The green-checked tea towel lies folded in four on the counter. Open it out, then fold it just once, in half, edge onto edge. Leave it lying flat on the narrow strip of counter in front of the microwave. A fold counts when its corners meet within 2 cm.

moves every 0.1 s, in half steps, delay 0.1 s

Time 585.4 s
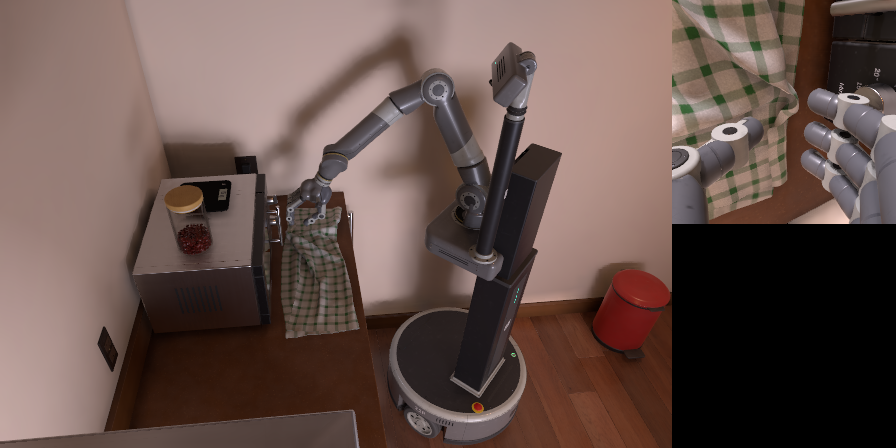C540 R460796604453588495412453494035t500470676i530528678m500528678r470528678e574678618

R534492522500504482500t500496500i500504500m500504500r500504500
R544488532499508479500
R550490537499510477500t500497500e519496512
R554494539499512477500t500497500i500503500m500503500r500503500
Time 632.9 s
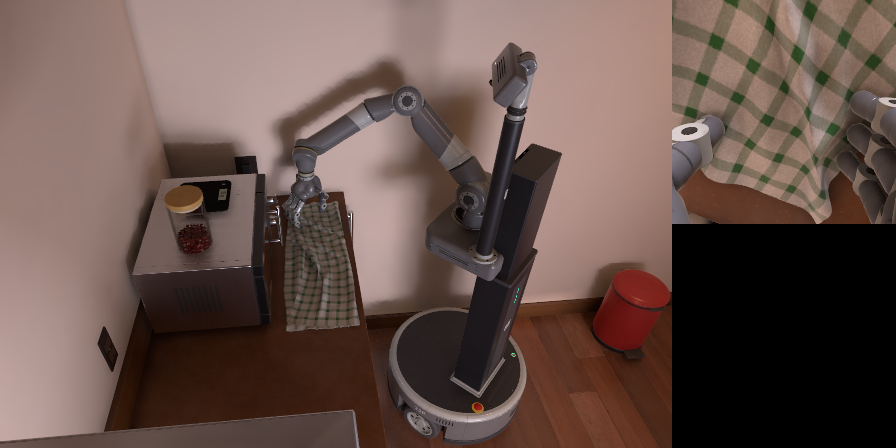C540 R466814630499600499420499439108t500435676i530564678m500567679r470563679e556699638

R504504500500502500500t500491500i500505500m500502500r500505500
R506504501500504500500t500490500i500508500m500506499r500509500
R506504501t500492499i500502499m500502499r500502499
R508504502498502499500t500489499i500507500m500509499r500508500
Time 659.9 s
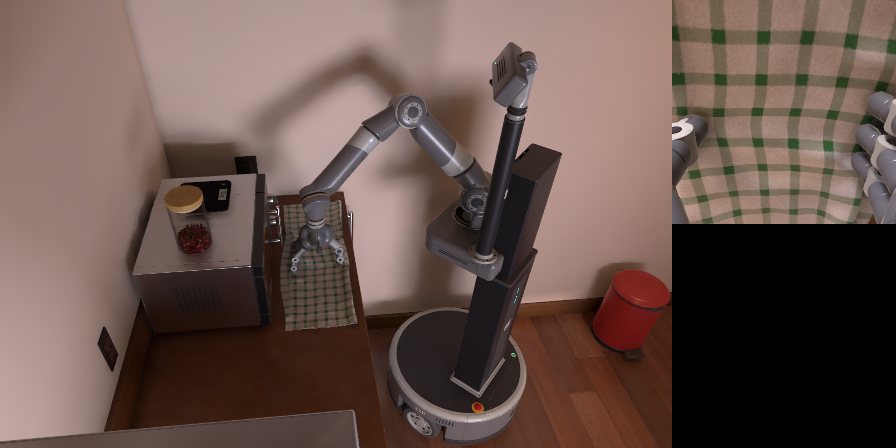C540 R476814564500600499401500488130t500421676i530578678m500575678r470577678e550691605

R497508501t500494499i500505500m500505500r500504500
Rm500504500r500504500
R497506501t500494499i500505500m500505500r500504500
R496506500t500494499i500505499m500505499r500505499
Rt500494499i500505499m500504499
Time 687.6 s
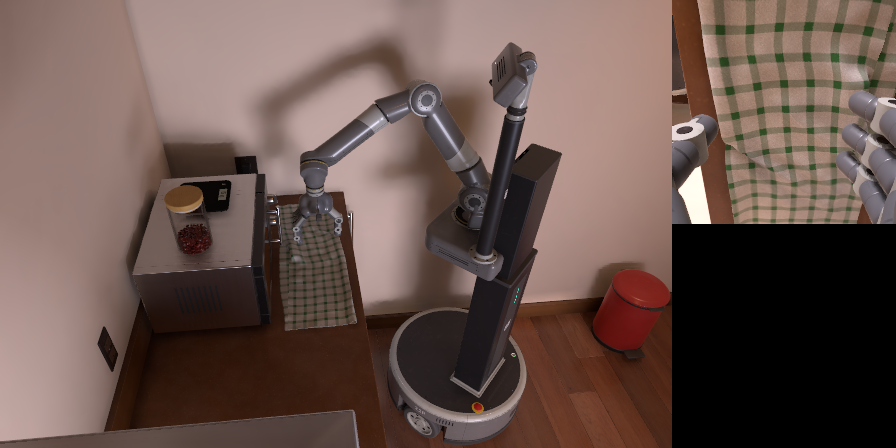C540 R477796581501600499401501489108t500431676i530562678m500562678r470562678e562683610

R507500416t500502500i500501500m500501500r500501500
R504500414
R499502414
R498502411
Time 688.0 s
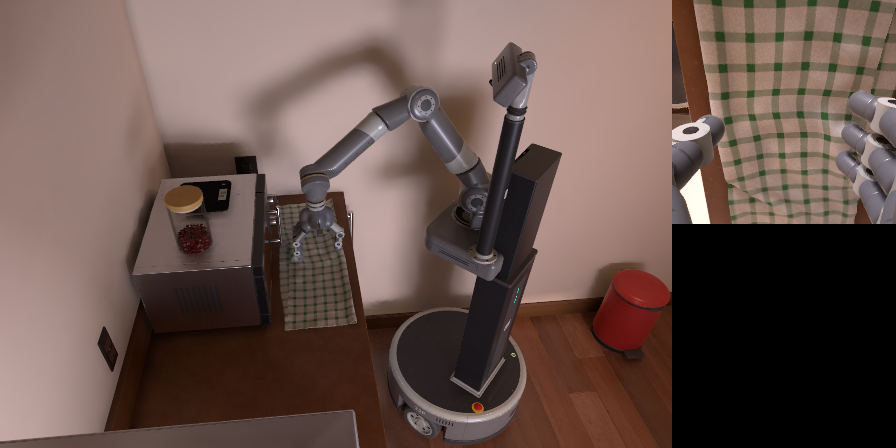C540 R478796562501600499401501489104t500435676i530563678m500562678r470562678e559684604

R498504411
R496504412
R497508415
R498510418
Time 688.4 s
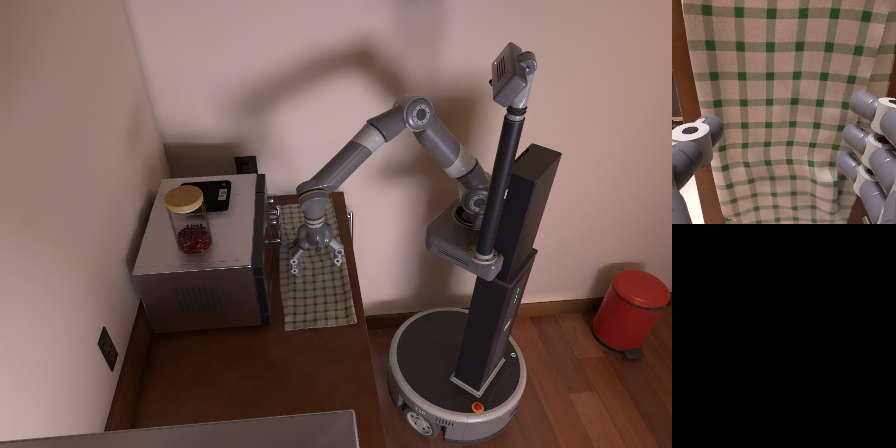C540 R477797545501600499401501489105t500435676i530563678m500563678r470563678e553687595

R497510427
R495510435
R495512444
R497514453
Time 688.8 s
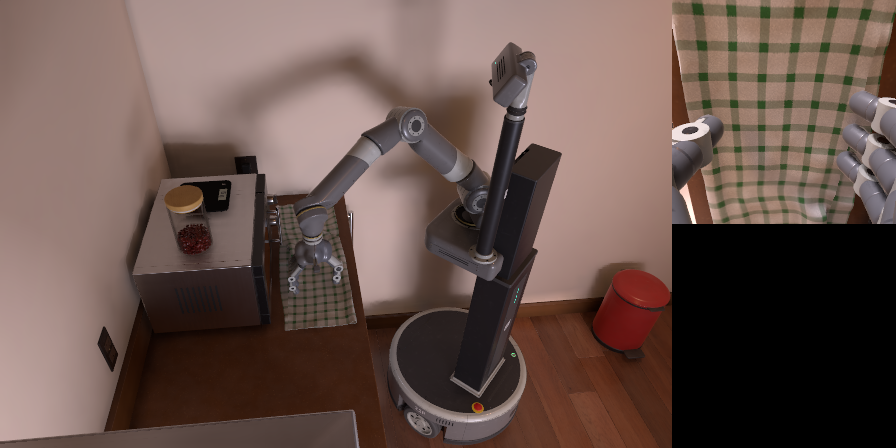C540 R476800526501600499401501489105t500435676i530563678m500563678r470563678e548693587

R499516463
R500520469
R499524470499500502500
R501526471
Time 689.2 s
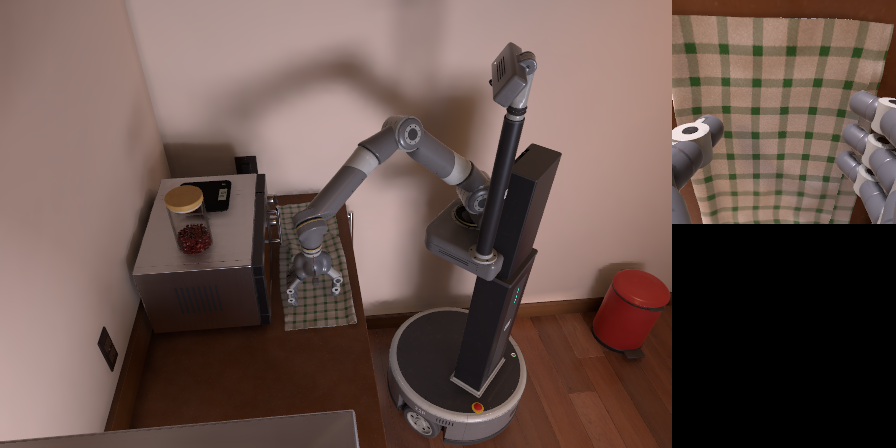C540 R475804518501600499401501489105t500435676i530563678m500563678r470563678e545697581

R499526477
R498524481
R498518486
R499512488499500502500
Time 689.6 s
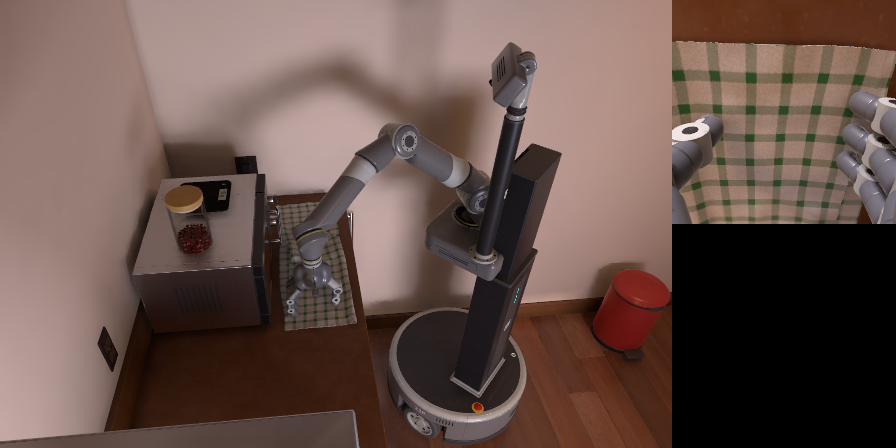C540 R475809513501600499401501489105t500435676i530563678m500563678r470563678e542701577

hold
hold
hold
hold
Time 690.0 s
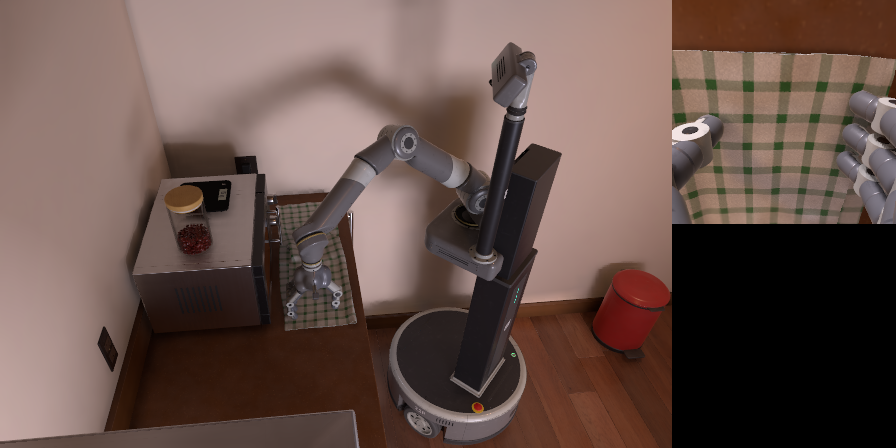C540 R475811512500600499401500489105t500435676i530563678m500563678r470563678e542702576

hold
R499506502
R499510502
R500512500
R500510500
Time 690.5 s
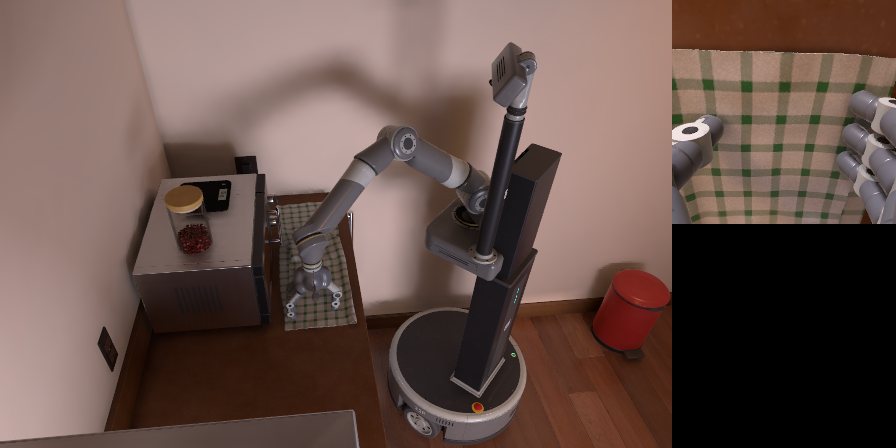C540 R475812512500600499401500489105t500435676i530563678m500563678r470563678e541702576

R502506501
R502504501
R501504498
hold
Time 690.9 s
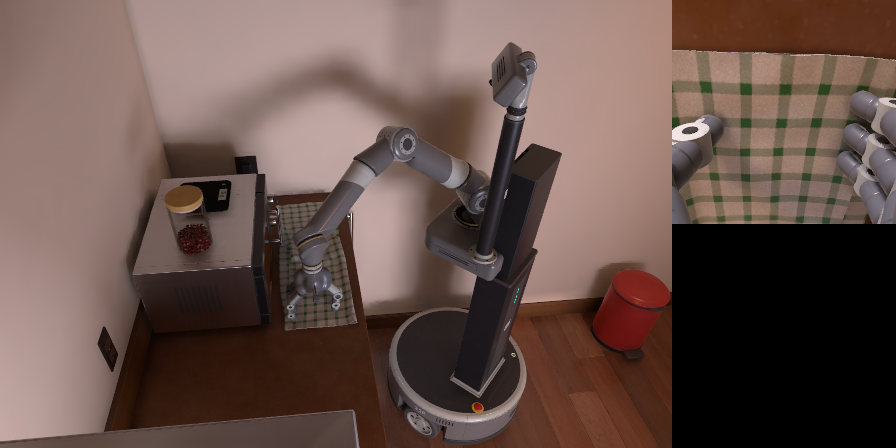C540 R475813512500600499401500489105t500435676i530563678m500563678r470563678e541703576

R500506500
R500508500r500501500
R500500500500500500500
Rt500500499
hold
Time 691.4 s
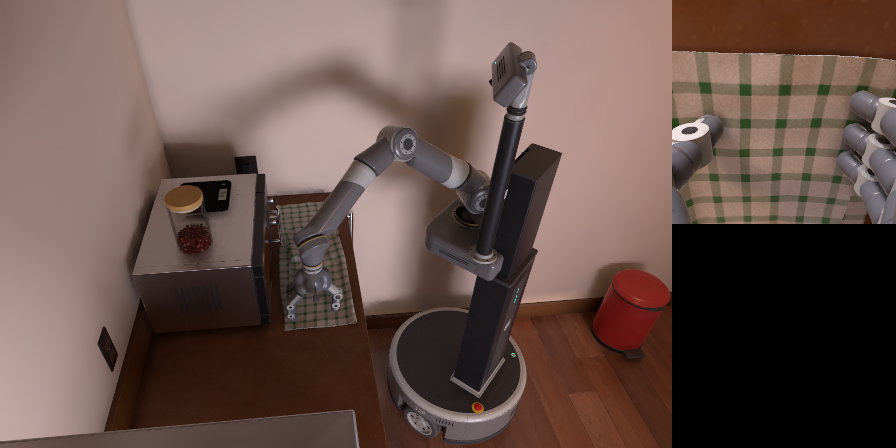C540 R475813512499600499401499489105t500434676i530563678m500563678r470563678e541702576

hold
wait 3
R500502500501500498500
hold
R502504501r500500501
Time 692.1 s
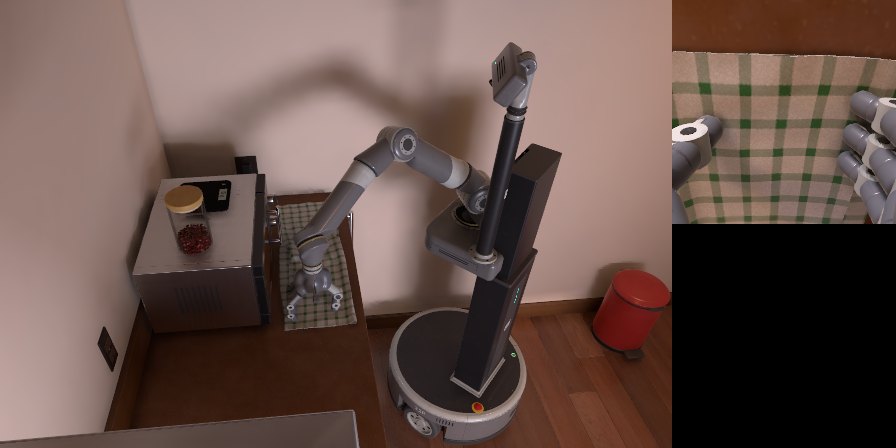C540 R475813512500600499401500489105t500434675i530563678m500563678r470564678e541703576

Rt500500501
R501504498
R499506493
R499506488m500500501
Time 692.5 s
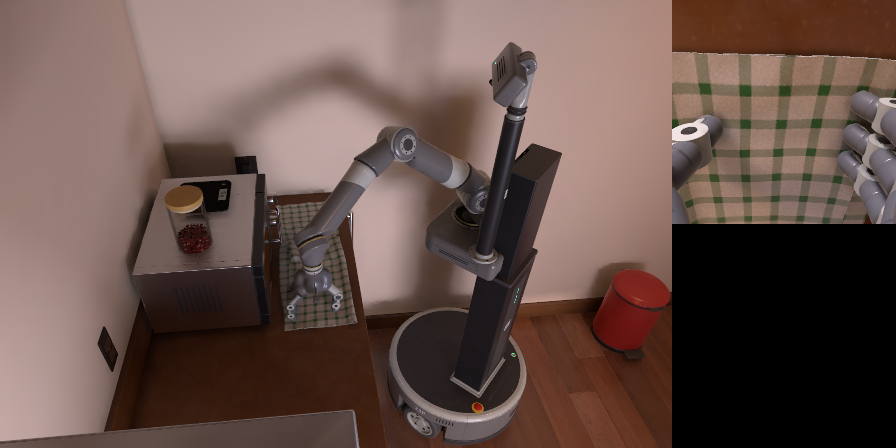C540 R475813511499600499401499489106t500434676i530564678m500563678r470564678e541703576

R501506485
R503506481
R502506479
R502506479r500499500
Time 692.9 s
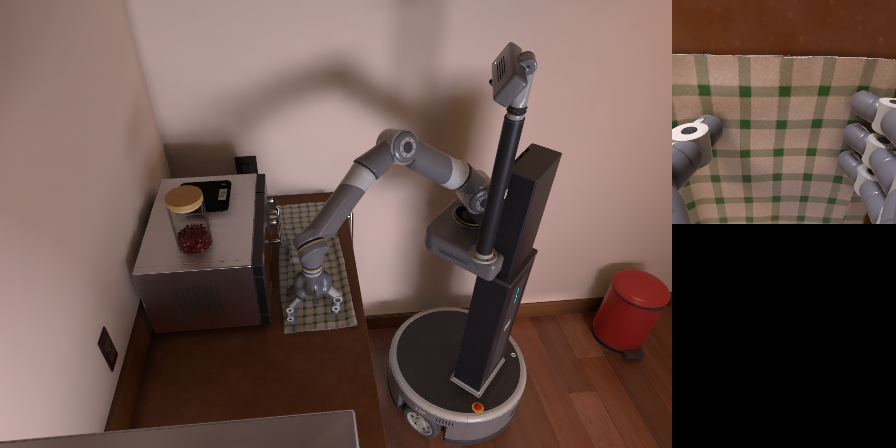C540 R475813508499600499401499489107t500434676i530564678m500564678r470564679e541704574

R503506481
R503506486
R504506488
Rt500500499m500499500
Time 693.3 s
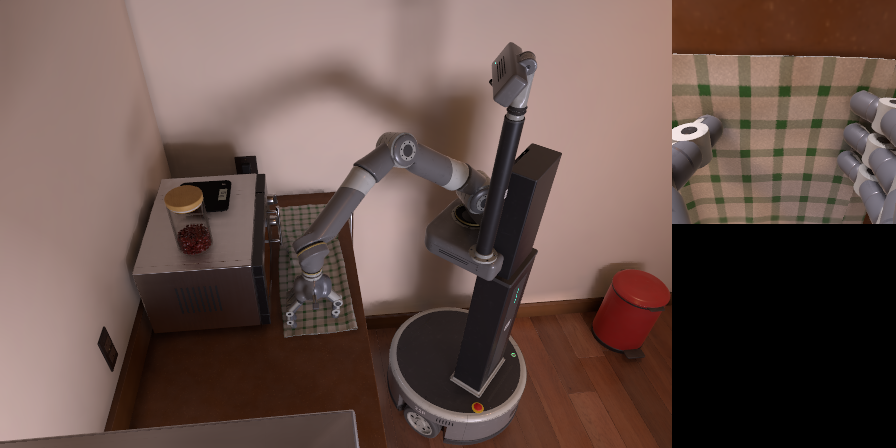C540 R475813505499600499401499489106t500434676i530564678m500564678r470564678e540705571

R502506496r500499499
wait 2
Rt500501500
hold
Rm500499500r500501501
R502504496t500501501
R503506495i500500501
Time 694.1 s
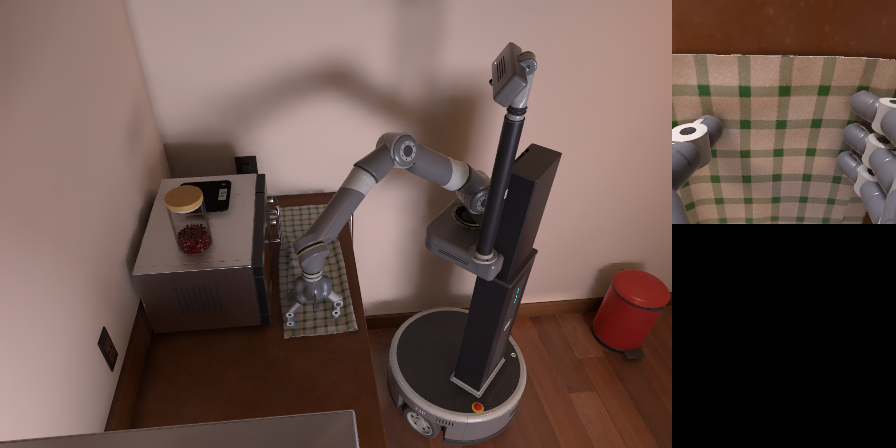C540 R475814504499600499401499489106t500434675i530564678m500564678r470563678e540705571

R503506490
R503506486
R503506481
R502506479i500499500
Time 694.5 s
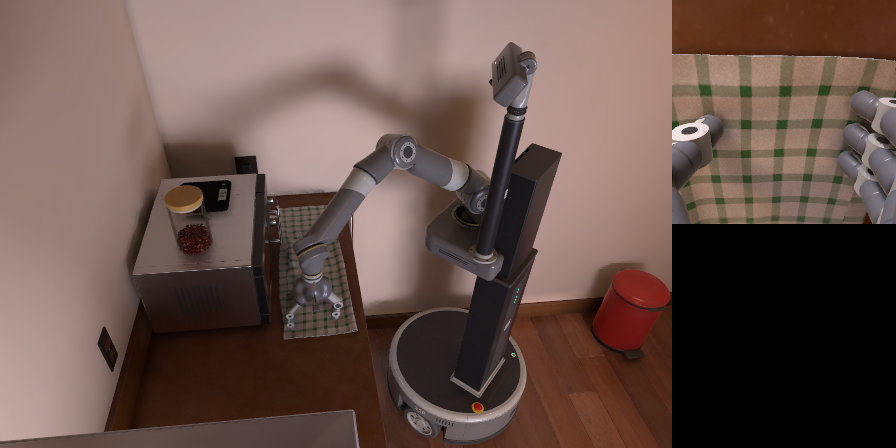C540 R475813503499600499401499489105t500435676i530564679m500563678r470564678e540706570

R502508479r500499500
R502508479t500499500
R503506481
R503506481i500499500
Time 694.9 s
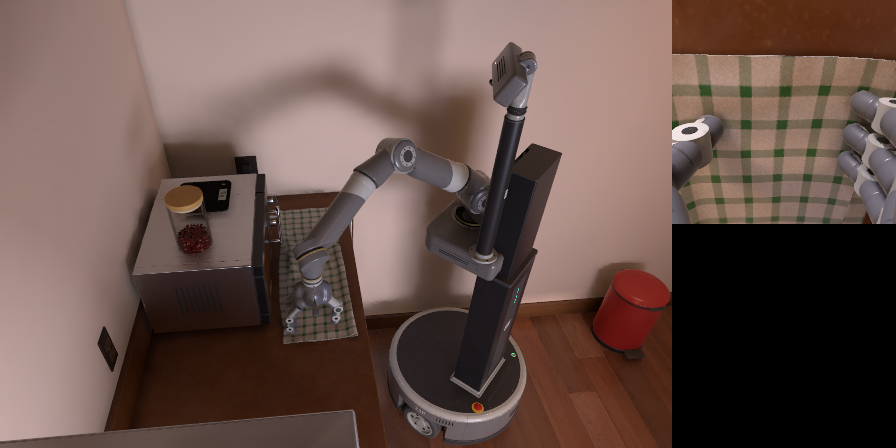C540 R475813498499600499401499489105t500435676i530564678m500563678r470564678e540708567

R503506486
R503506490
hold
Rm500500499
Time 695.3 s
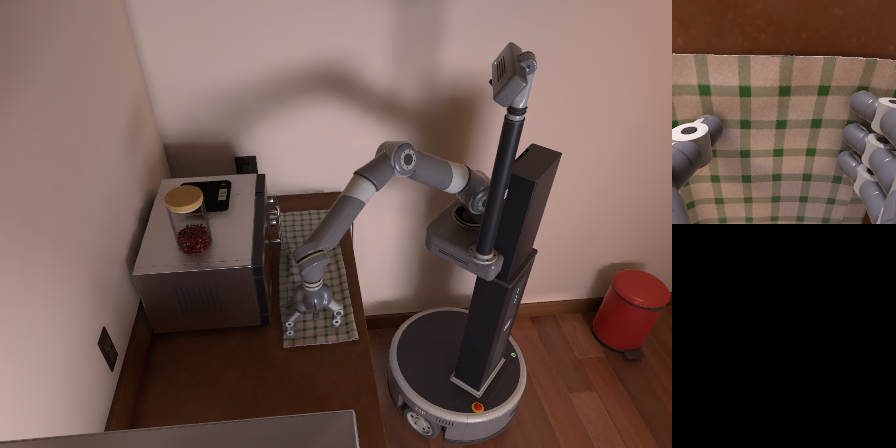C540 R475813495499600499401499489106t500434676i530563678m500563678r470563678e540709565

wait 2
R500500500i500500499r500500499
R501496498m500500501
R501490498499500497500
R498480499t500497500i500504501m500504501r500504501
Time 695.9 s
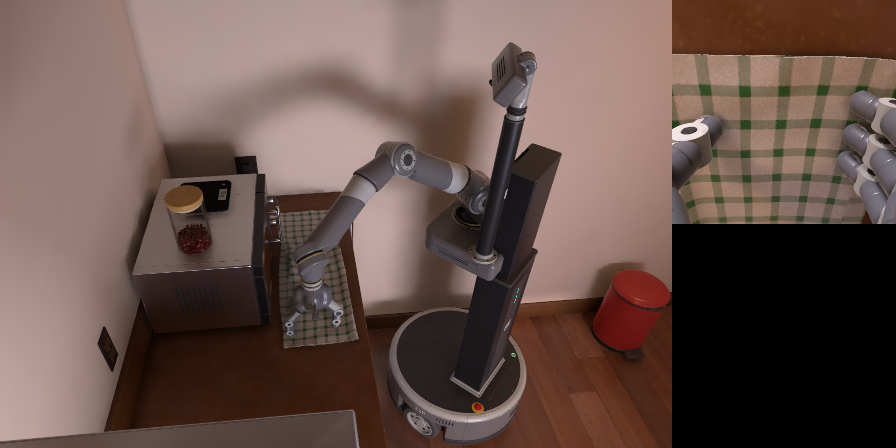C540 R475813495500600499401500489106t500434676i530563678m500563677r470563678e540709565

R498474499499498497500t500495500i500506501m500505500r500506501
R501474498t500497500i500503501m500503500r500503501
R504470500t500491500i500508500m500508500r500508500
R512464499t500496500i500502500m500503500r500502500
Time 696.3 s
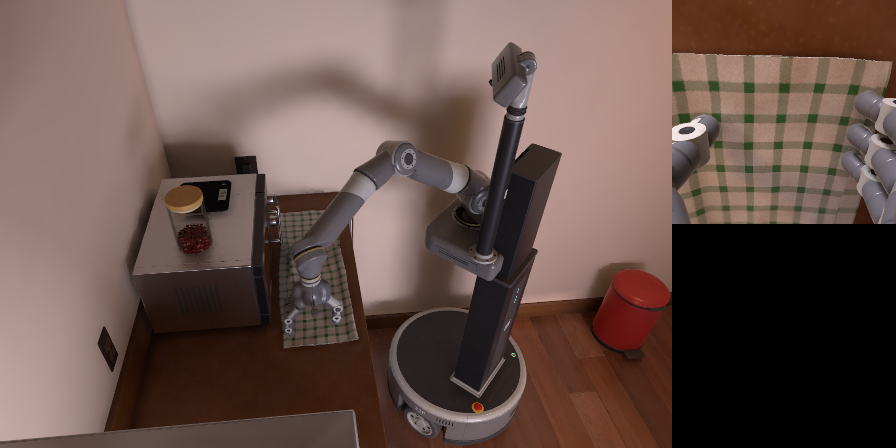C540 R475808495502600498401501488113t500431676i530568678m500567678r470568678e540708565

R517460498t500489500i500510500m500510500r500510500
R521460495t500497500i500502500m500502500r500502500
R522460496t500491500i500510500m500510500r500510500
R522462496t500497500i500502500m500502500r500502500
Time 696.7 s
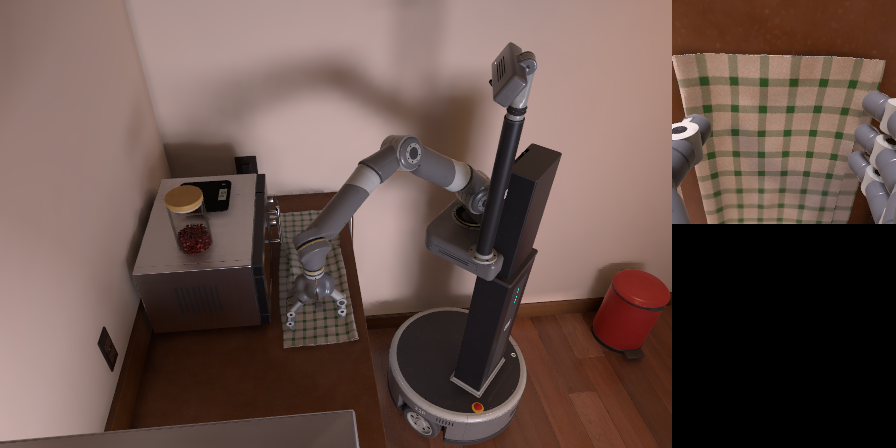C540 R478800494502600498401501488129t500423676i530575679m500575678r470575679e544703566

R518470496t500490500i500510500m500510500r500510500
R513480496t500488500i500511500m500511500r500511500
R506490497
hold
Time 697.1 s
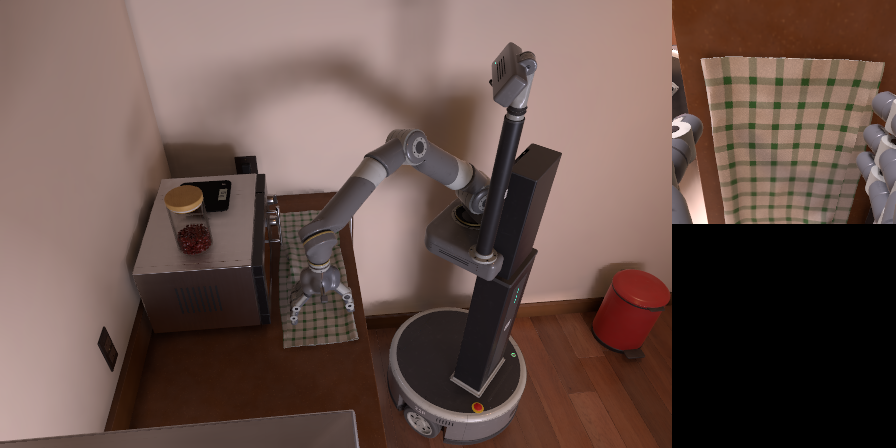C540 R482793493502600498401501488148t500414676i530586679m500585678r470586679e547699566

Ri500501500m500501500r500501500
hold
R502498501
R508494502
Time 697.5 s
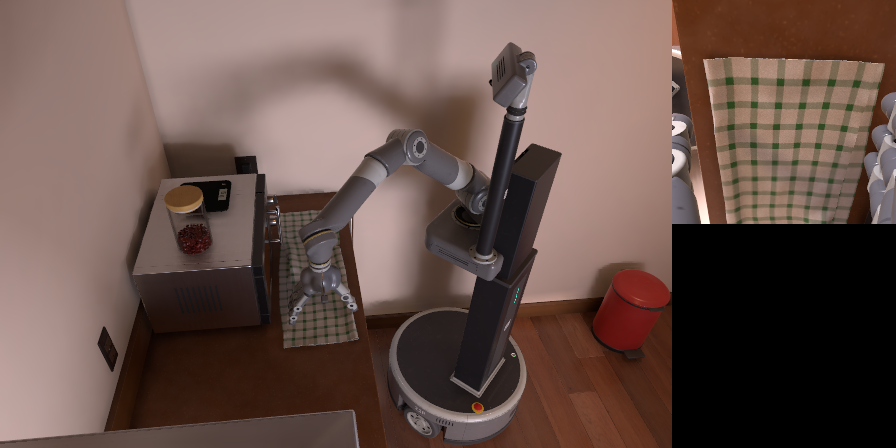C540 R482793493502600498401501488152t500408676i530591678m500590678r470591678e547699566

R518490505
R528482510
R540474514502502501500
R555468520
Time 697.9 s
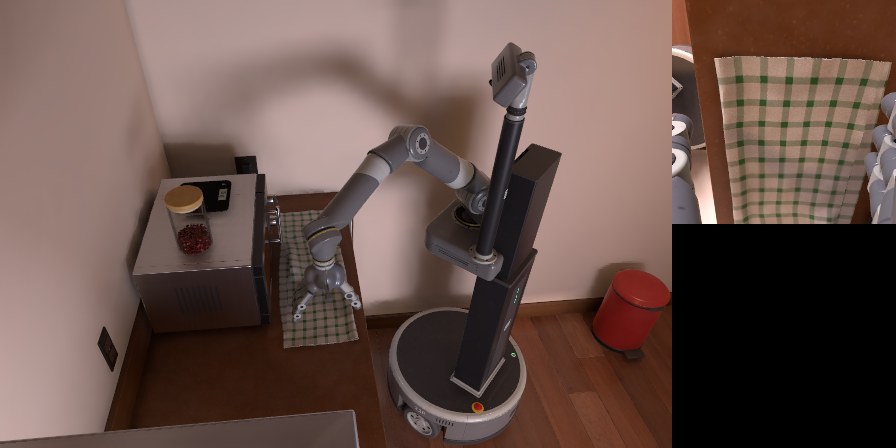C540 R485792494502600498401502488152t500407676i530591678m500590678r470591678e550696568

R568464521
R569460522
R567458519
R563464517
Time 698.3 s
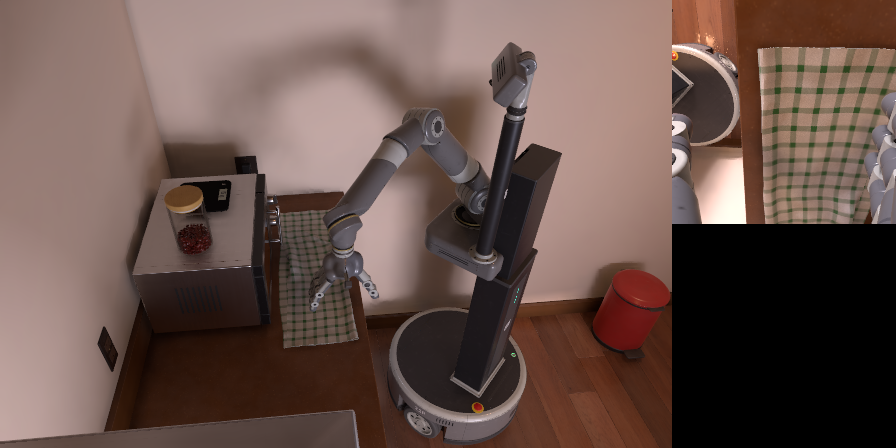C540 R500783498501600499401500489152t500407676i530591678m500590678r470591678e560685574

R562468516
R555470515
R547474513502500501500
R537480508
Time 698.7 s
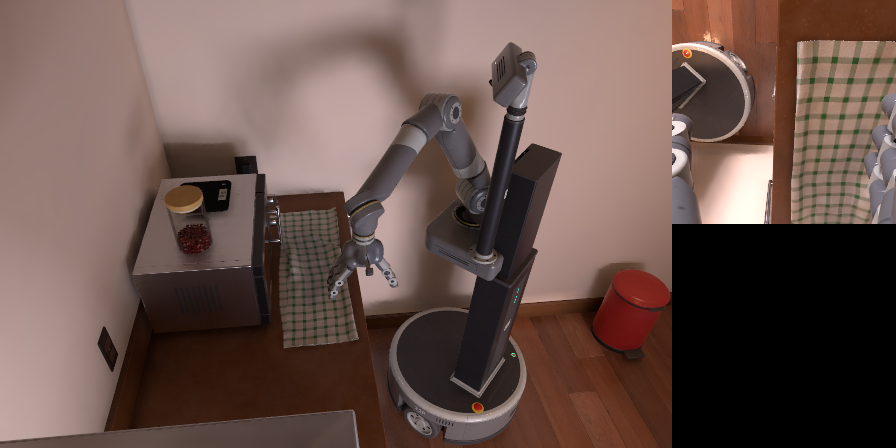C540 R513776502501600499401500489152t500407676i530591678m500590678r470591678e572677578

R523488503
R510494503
hold
hold
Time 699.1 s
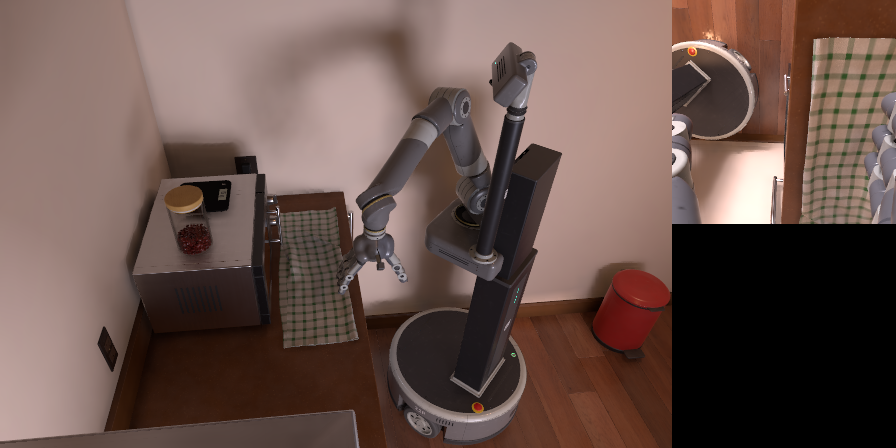C540 R519773503500600499401500489152t500407676i530591678m500590678r470591678e577674580

hold
hold
hold
hold
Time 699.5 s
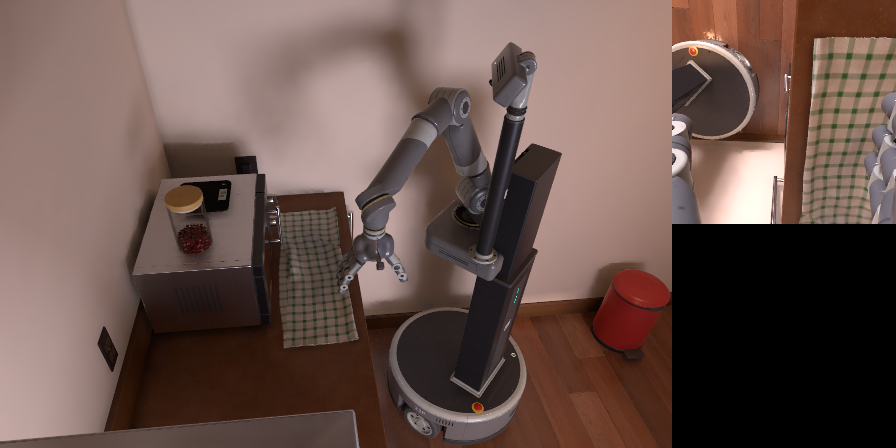C540 R519773503500600499401500489152t500407676i530591678m500590678r470591678e577674580

hold
hold
hold
hold
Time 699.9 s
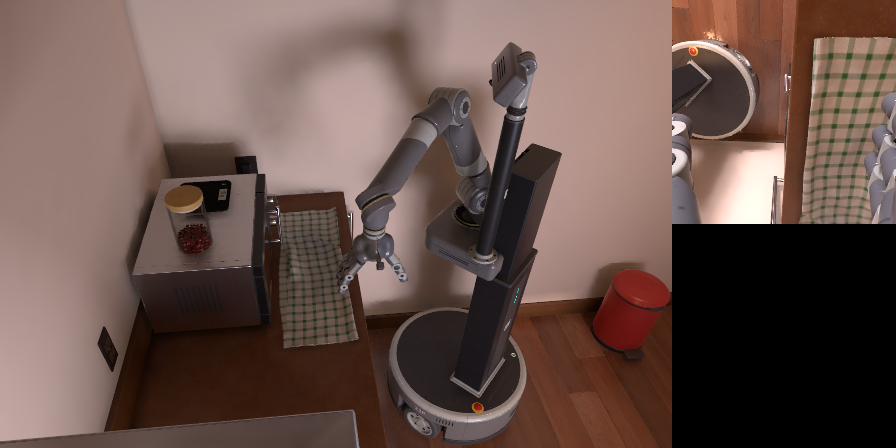C540 R519773503500600499401500489152t500407676i530591678m500590678r470591678e577674580

done
